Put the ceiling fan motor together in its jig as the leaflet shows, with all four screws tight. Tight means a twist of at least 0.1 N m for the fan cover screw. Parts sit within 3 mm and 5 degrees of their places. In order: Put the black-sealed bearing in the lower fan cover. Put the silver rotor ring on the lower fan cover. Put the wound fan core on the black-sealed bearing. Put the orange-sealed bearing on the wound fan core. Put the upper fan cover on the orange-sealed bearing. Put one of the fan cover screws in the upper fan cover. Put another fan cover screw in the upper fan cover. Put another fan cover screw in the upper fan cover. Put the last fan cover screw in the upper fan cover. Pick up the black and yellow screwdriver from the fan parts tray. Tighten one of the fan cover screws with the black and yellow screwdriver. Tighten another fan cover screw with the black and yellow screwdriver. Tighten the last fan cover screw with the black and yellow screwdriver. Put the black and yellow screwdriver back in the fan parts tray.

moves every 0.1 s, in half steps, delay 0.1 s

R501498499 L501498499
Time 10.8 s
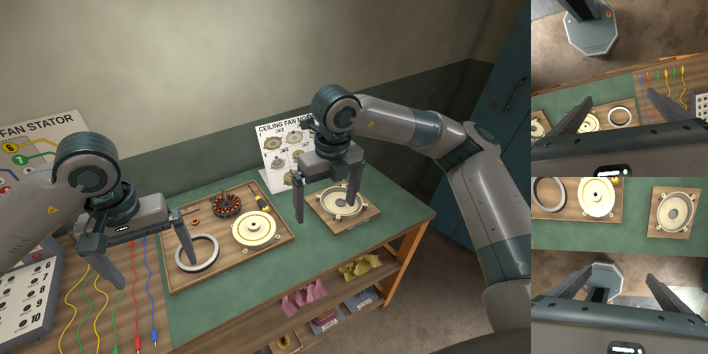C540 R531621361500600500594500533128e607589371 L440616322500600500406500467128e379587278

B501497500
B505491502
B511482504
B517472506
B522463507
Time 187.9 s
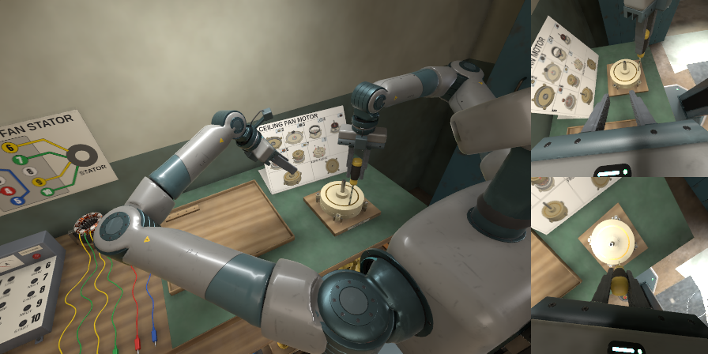C540 R568642417500600500597500474029e646582448 L514629419559576528543500410046e427601333

R559498525501370499500
R554500523501370499500
R550498522501370499500
R545498519500370500500e543532493
R535498514500382500500e536526494
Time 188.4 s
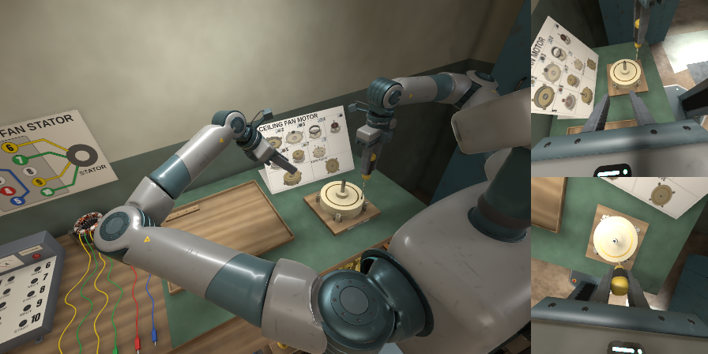C540 R580642423501600500575499566029e659590448 L514629419559576528543500410046e427601333

R525498509501402499500e521518497
R515498505501434499500
R508498500501464499500
hold
hold
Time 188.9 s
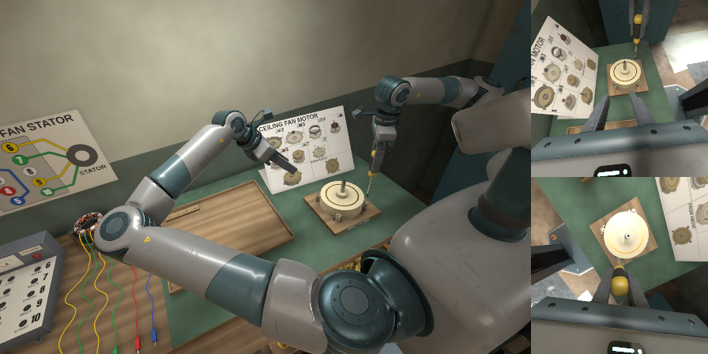C540 R585642425501600501518499598029e664594447 L514629419559576528543500410046e427601333

hold
R500516497
R500534497499500501500
R501544499
R501538499499508501500
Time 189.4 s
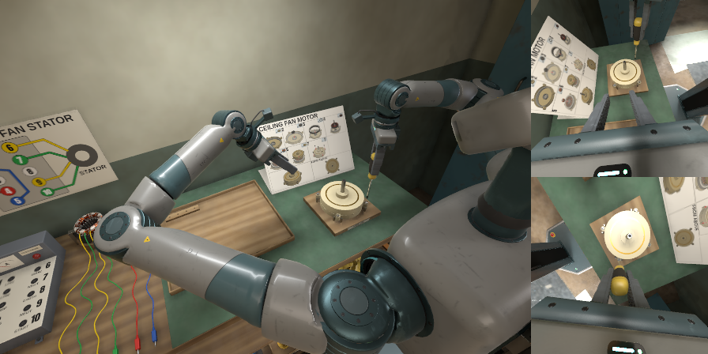C540 R585646425501600501517499599029e664595447 L514629419559576528543500410046e427601333

R501524499500546500500
R500510497500590500500e504492499
R501504499500622500500
R501504499500632500500
R501504499500636500500
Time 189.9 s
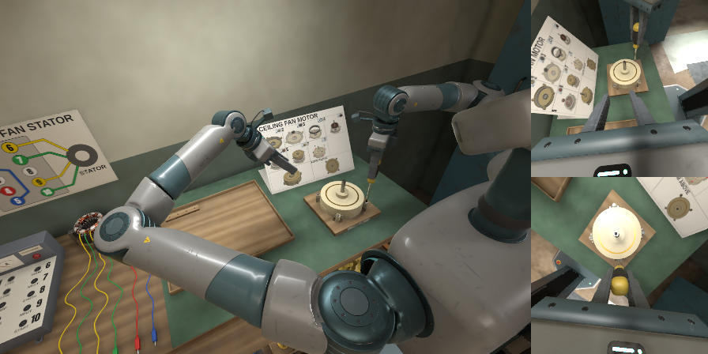C540 R585649425500600500563500577029e666597446 L514629419559576528543500410046e427601333

R501504499500636500500e503484497
R501506499501638501500
R501506499501638501500
R501504499501636501500
R501504499500636500500e503488497
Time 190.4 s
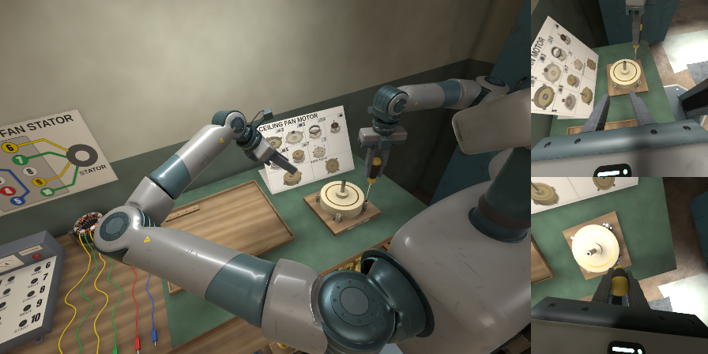C540 R585649425500600500599500487029e667593446 L514629419559576528543500410046e427601333

R501504499500636500500
R501504499500638500500
R501504499501638501500e503482494
R501504499501636501500
R501504499503636500500
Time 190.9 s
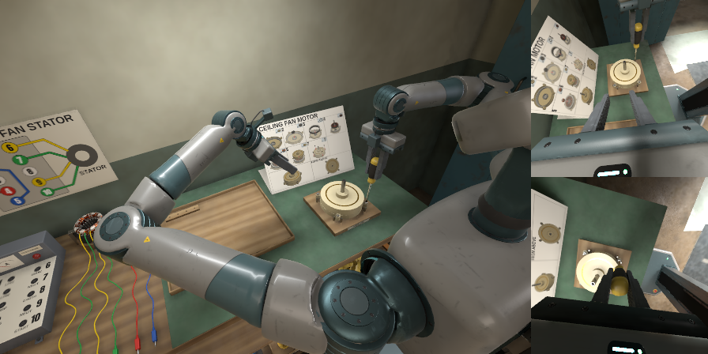C540 R585649425500600499541499409029e668590445 L514629419559576528543500410046e427601333

R501504499501636499500
R500504500500638500500e502480496
R500504500500638500500
R501504499503638500500
R501504499503636500500
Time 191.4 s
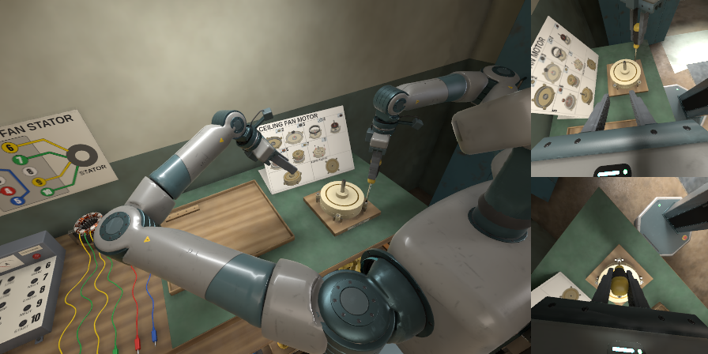C540 R585649425500600499443499418029e668585444 L514629419559576528543500410046e427601333

R501504499503636500500
R500504500500636500500e499482496
R500504500500636500500
R501504499501638499500
R501504499501638499500
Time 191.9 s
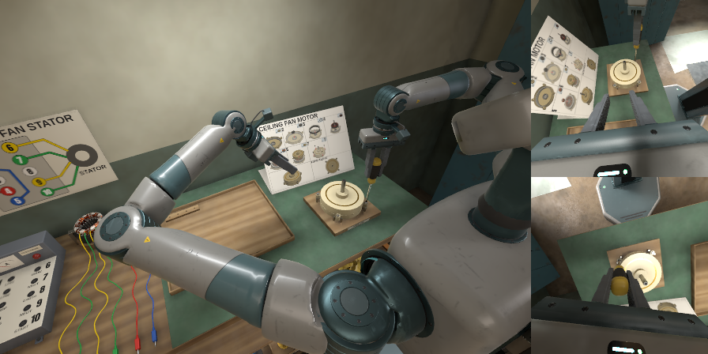C540 R585650425499600499400500504029e669582443 L514629419559576528543500410046e427601333

R501504499501630499500e497480497
R501504499500592500500
hold
R501504499
hold
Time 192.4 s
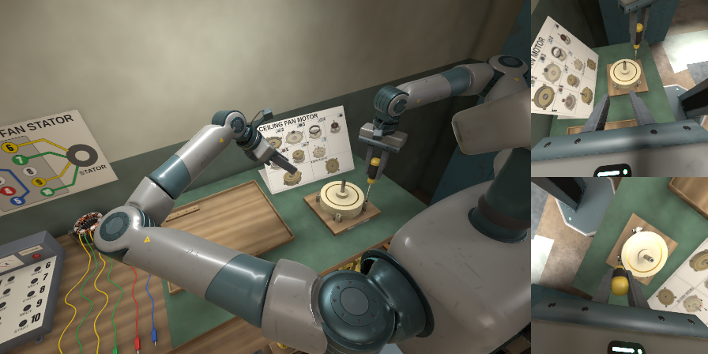C540 R585650425500600500427500568029e669578442 L514629419559576528543500410046e427601333

hold
R501496499500490500500
R501490499500476500500
R501488499500438500500
R502490496500400500500
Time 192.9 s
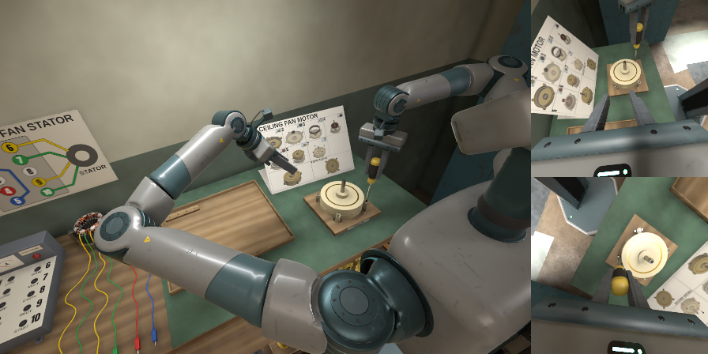C540 R585649425500600500422500562029e669578442 L514629419559576528543500410046e427601333

R502496496500372500500e498520507
R502498496500364500500
R501498499500362500500
R501498499500362500500e498524507
R501498499500362500500
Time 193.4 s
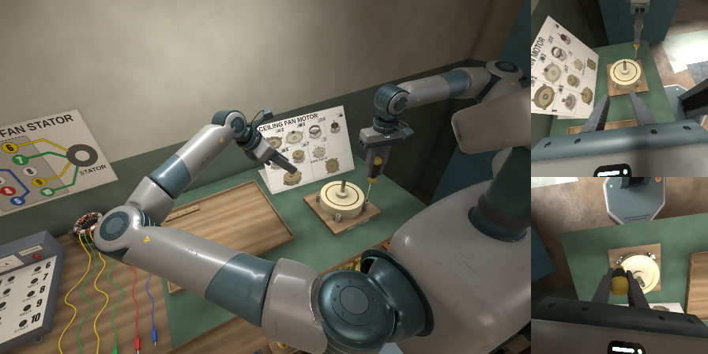C540 R585648425500600499404500473029e668582443 L514629419559576528543500410046e427601333

R501498499500362500500e497518506
R501498499500360500500
R501498499500360500500
R501498499500360500500e497522506
R500498497500362500500
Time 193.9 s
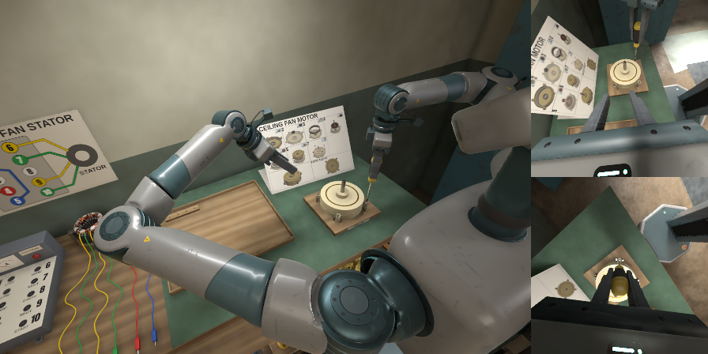C540 R586648425500600500475500403029e668586444 L514629419559576528543500410046e427601333

R501498499500362500500
R500500497500362500500e494522505
R500498500500360500500
R501498499499360499500
R499498499500360500500e493516504
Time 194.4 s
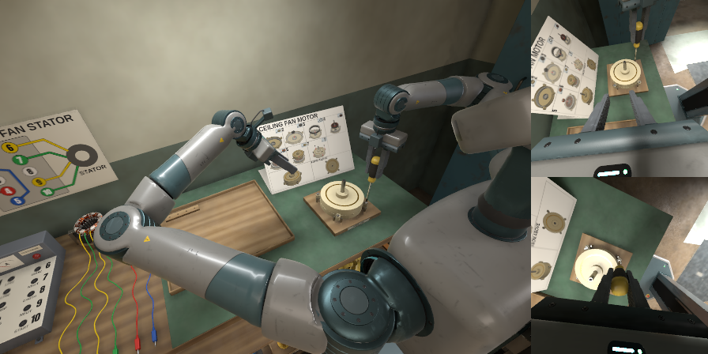C540 R586648425500600500571500429029e667591445 L514629419559576528543500410046e427601333

R500500497500362500500
R500498497500362500500
R501498499501362499500
R499498499501360499500e494518505
R499500499501366499500
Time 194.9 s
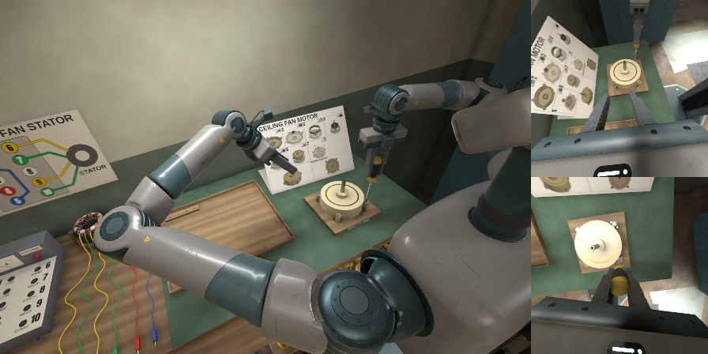C540 R585648425500600500597500525029e666595446 L514629419559576528543500410046e427601333

R500504497500398500500
R502510496500442500500
R503510497500514500500
R501504499500576500500
R501502499500618500500e501490499
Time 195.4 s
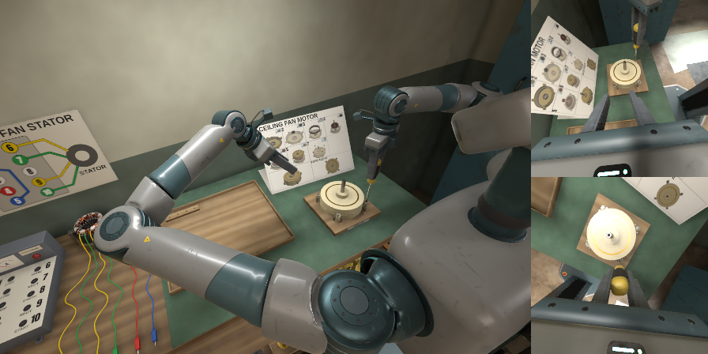C540 R585650425500600501575499566029e665598447 L514629419559576528543500410046e427601333

R501502499500632500500
R501502499500636500500e506482497
R501502499500636500500
R501502499500636500500
R501502499503636500500e504486499
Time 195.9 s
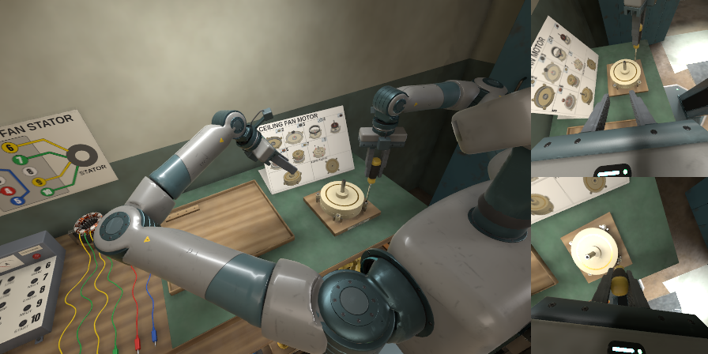C540 R585650425501600500597499476029e666594446 L514629419559576528543500410046e427601333

R501502499503636500500
R501502499503638500500e506482497
R501502499500638500500
R501502499500638500500
R501502499500636500500e504484496
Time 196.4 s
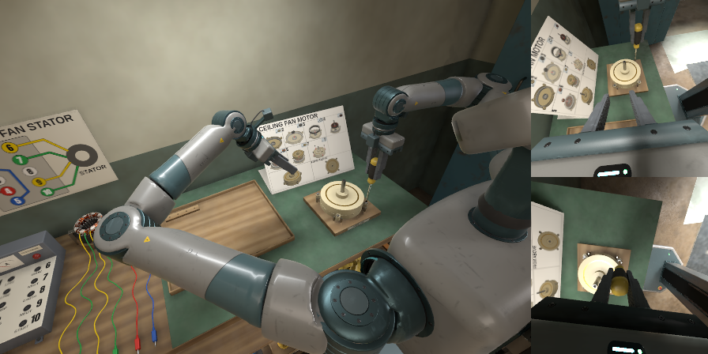C540 R585650425501600499531499405029e667591445 L514629419559576528543500410046e427601333

R503502497500636500500
R503502497501636499500
R503502497501636499500e503484497
R501502499501636499500
R501502499500638500500e502480496
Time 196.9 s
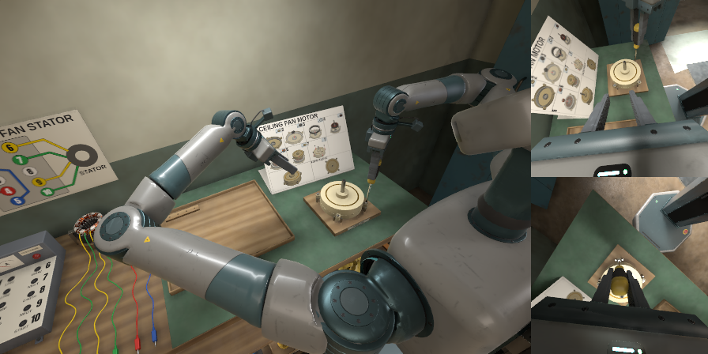C540 R585650425500600499437499422029e668587444 L514629419559576528543500410046e427601333

R501502499500638500500
R501504499500638500500
R500504497501636499500e497480497
R500504497500636500500
R501504499500636500500
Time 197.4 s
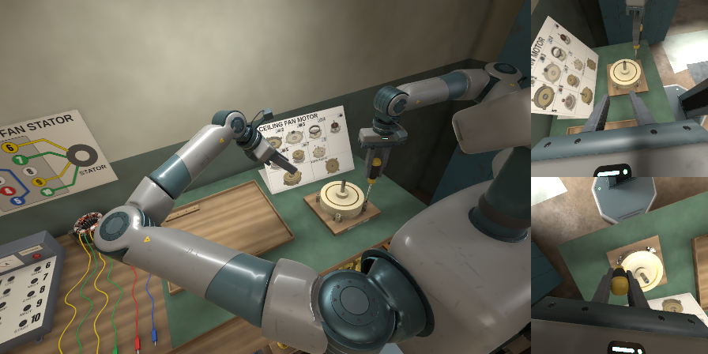C540 R585650425500600500401500512029e668583444 L514629419559576528543500410046e427601333

R501504499500630500500
R501504499500592500500
R501502499500550500500
hold
hold
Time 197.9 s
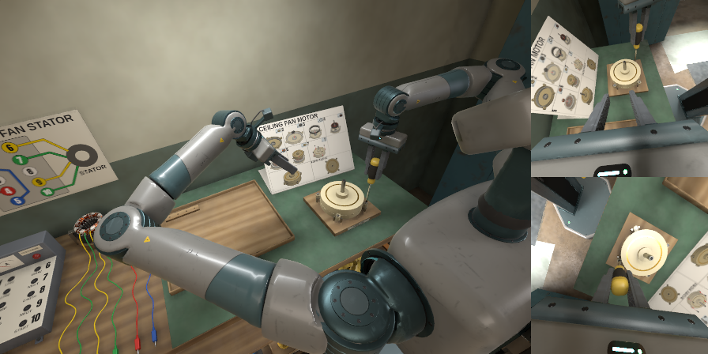C540 R585650425500600500432500573029e668580443 L514629419559576528543500410046e427601333

hold
R503496497500492500500
R502490496500476500500e500498500
R502490496500438500500
R500492497500400500500e497506503
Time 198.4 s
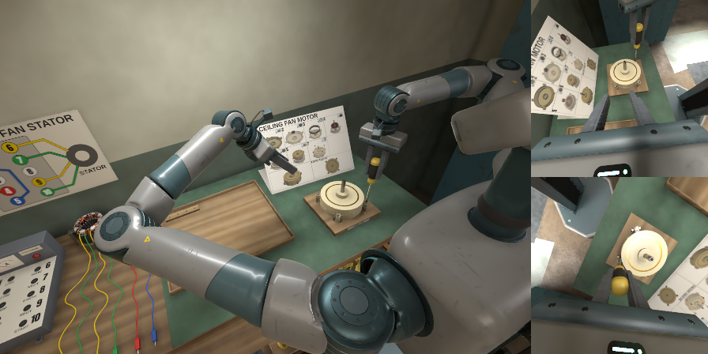C540 R585649425500600500427500568029e669580443 L514629419559576528543500410046e427601333

R501496499500372500500
R501498499500364500500
R501498499500362500500
R501498499500362500500e496524507
R501498499500360500500
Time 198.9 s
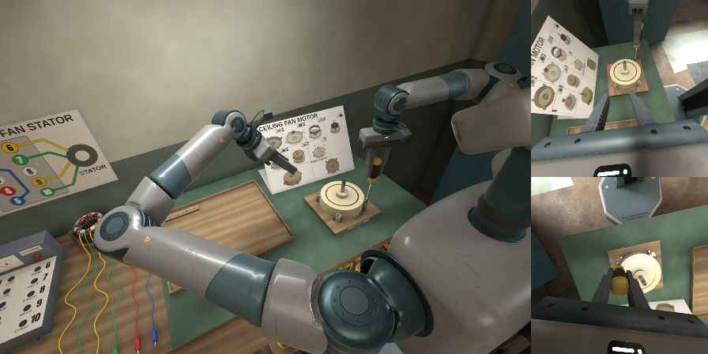C540 R585649425500600499402500481029e668583444 L514629419559576528543500410046e427601333

R501498499500360500500e497518506
R501498499500360500500
R501498499500362500500
R500498497500362500500e494520505
R501498499500362500500
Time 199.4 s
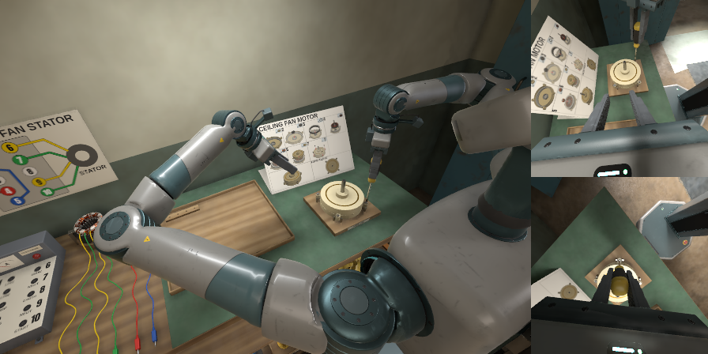C540 R586649425500600500468500405029e667587445 L514629419559576528543500410046e427601333

R500498497500360500500
R501498499500360500500e493520504
R501500499499360499500
R501498499500362500500
R500498497500362500500e493520504
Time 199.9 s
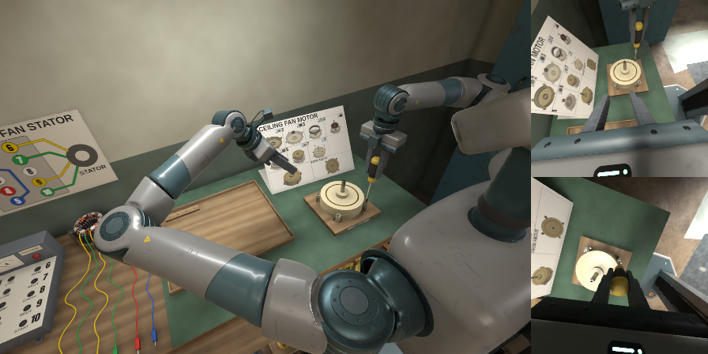C540 R586649425501600500566500425029e667592446 L514629419559576528543500410046e427601333

R500498497500362500500
R499498499500360500500
R499498499500360500500e493520504
R500498500501360499500
R501500499501368499500
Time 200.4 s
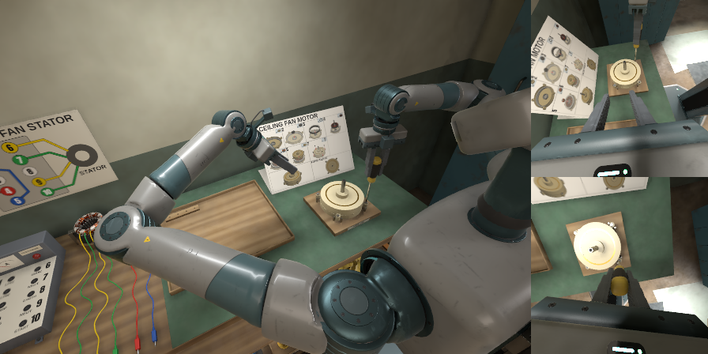C540 R585649425500600500598500519029e666596446 L514629419559576528543500410046e427601333

R502506496501398499500e497514503
R500510497500442500500
R501510499500512500500
R501504499500574500500
R501504499501616501500
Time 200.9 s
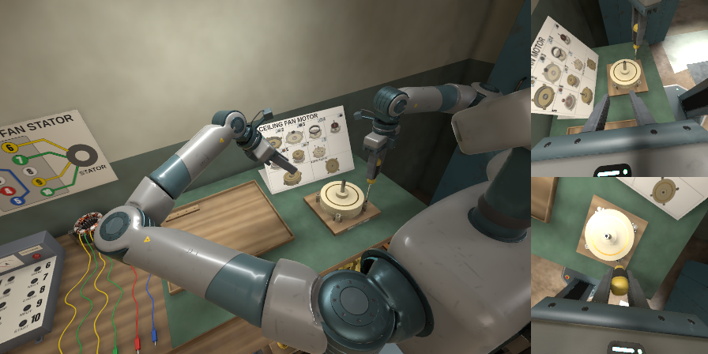C540 R585650425500600500579500561029e665598447 L514629419559576528543500410046e427601333

R501504499500630500500e501490499
R501504499500634500500
R501504499500634500500
R501504499501634501500e503486497
R501504499503634500500
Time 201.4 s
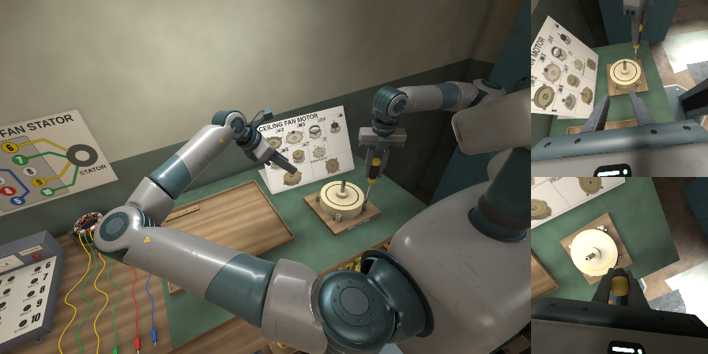C540 R585650425501600500596499471029e666596446 L514629419559576528543500410046e427601333

R503504497500636500500
R501504499500636500500e504482496
R501504499500634500500
R503504497501634499500
R503504497501634499500
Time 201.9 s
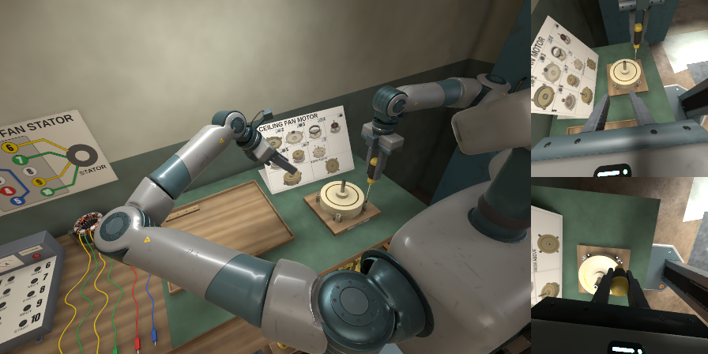C540 R585650425501600499528499404029e667592446 L514629419559576528543500410046e427601333

R503504497500634500500
R503504497500634500500e504484496
R503504497500634500500
R503504497500636500500
R501504499500636500500
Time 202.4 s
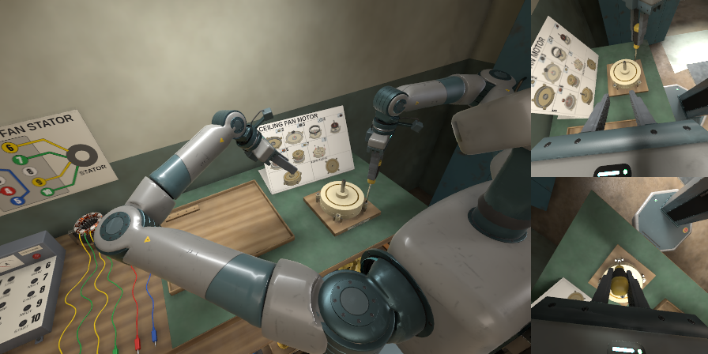C540 R585650425500600499435499424029e668588445 L514629419559576528543500410046e427601333

R500504497500636500500e500484497
R500504497500634500500
R500504497500634500500
R501504499500634500500e500486497
R501504499500634500500
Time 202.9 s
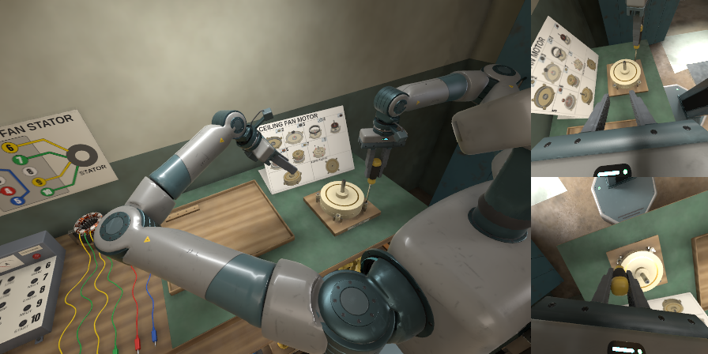C540 R585650425500600500401500513029e668585444 L514629419559576528543500410046e427601333

R501504499500628500500
R501504499500590500500
R501504499500548500500
hold
hold
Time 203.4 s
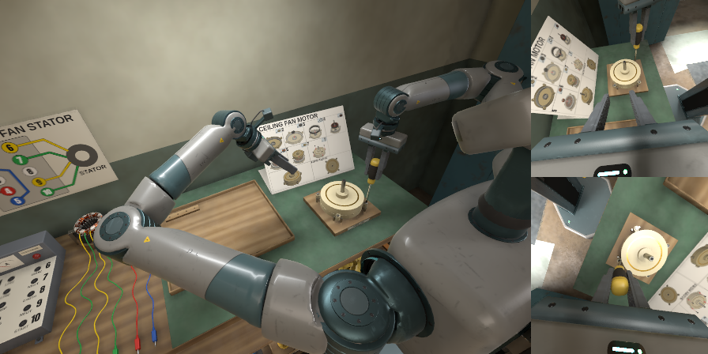C540 R585650425500600500431500573029e668582443 L514629419559576528543500410046e427601333

hold
R501498499500492500500e501494499
R501492499500476500500
R502490496500438500500
R502492496500400500500
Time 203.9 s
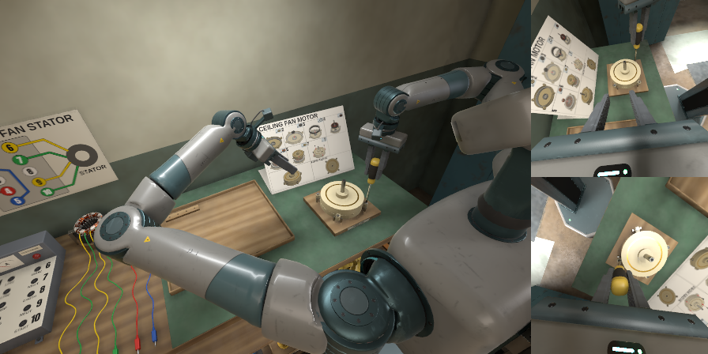C540 R585650425500600500426500567029e669581443 L514629419559576528543500410046e427601333

R502496496500374500500
R501498499500364500500e496524507
R501498499500362500500
R501498499500362500500e497518506
R501498499500362500500
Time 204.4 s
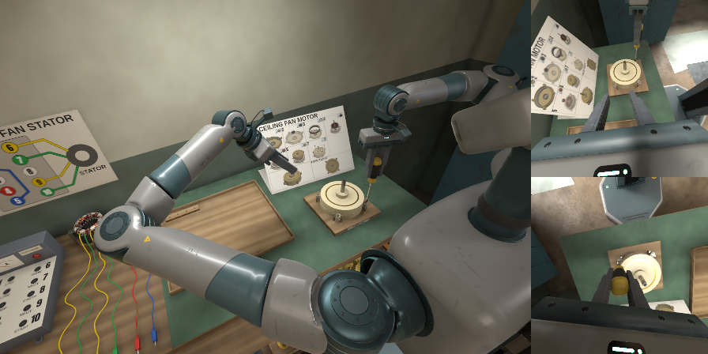C540 R585649425500600499402500480029e668585444 L514629419559576528543500410046e427601333

R501498499500360500500
R501498499500360500500e494522505
R501498499500360500500
R501498499500362500500
R500498497500362500500e496516504
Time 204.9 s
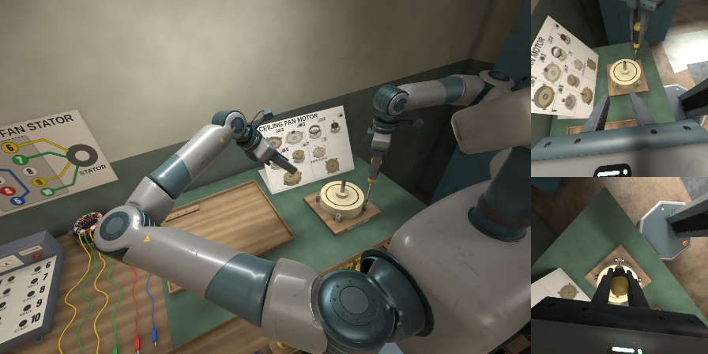C540 R586649425500600500469500405029e667589445 L514629419559576528543500410046e427601333

R501498499500362500500
R500498500500360500500
R500498500500360500500
R501500499499360499500e491522505
R500498497500362500500
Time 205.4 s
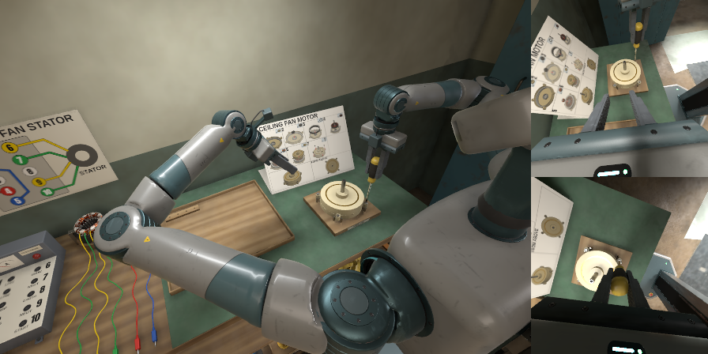C540 R586649425500600500566500425029e667593446 L514629419559576528543500410046e427601333

R500498497500362500500
R500498497501362499500e496514504
R500498497501360499500
R500498497501360499500
R500500497500366500500
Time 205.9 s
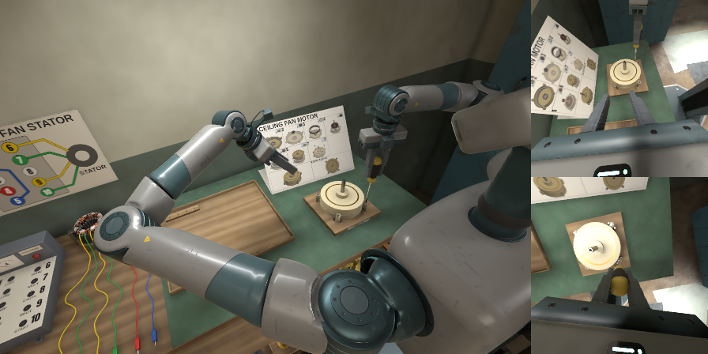C540 R585649425500600501598500519029e666597446 L514629419559576528543500410046e427601333

R501504499500398500500
R501510499500442500500
R500508500500514500500e500502500
R500506500500574500500e499490499
R501504499500616500500
